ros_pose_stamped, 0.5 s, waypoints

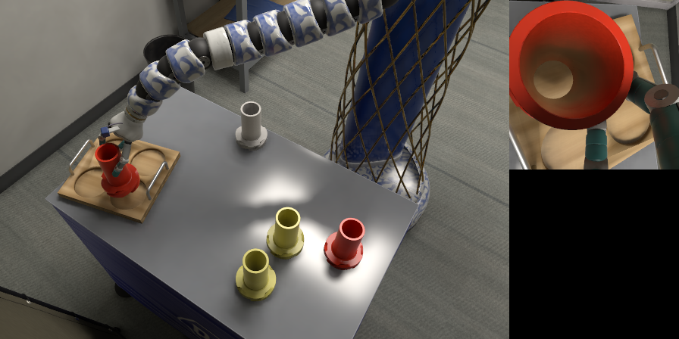R 343 -1061 185, 19 -62 -76, -96 -30 0, 46, tips 0 -66 149, 9 9 147, -11 9 147. Camera 1090 -746 1115, -57 7 -82, 13 99 -1
pose: {position: {x: 0.3425, y: -1.0613, z: 0.1849}, orientation: {x: 0.756, y: -0.557, z: 0.275, w: 0.205}}
gripper: {position: 0.0464}
thumb: {thumb_x: 0.0000, thumb_y: -0.0662, thumb_z: 0.1489}
index: {index_x: 0.0094, index_y: 0.0094, index_z: 0.1472}
middle: {middle_x: -0.0107, middle_y: 0.0093, middle_z: 0.1471}

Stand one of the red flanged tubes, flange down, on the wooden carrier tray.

pose: {position: {x: 0.3460, y: -1.0560, z: 0.1490}, orientation: {x: 0.756, y: -0.557, z: 0.276, w: 0.204}}
gripper: {position: 0.0320}
thumb: {thumb_x: 0.0000, thumb_y: -0.0518, thumb_z: 0.1503}
index: {index_x: 0.0025, index_y: -0.0011, index_z: 0.1416}
middle: {middle_x: -0.0037, middle_y: -0.0006, middle_z: 0.1419}
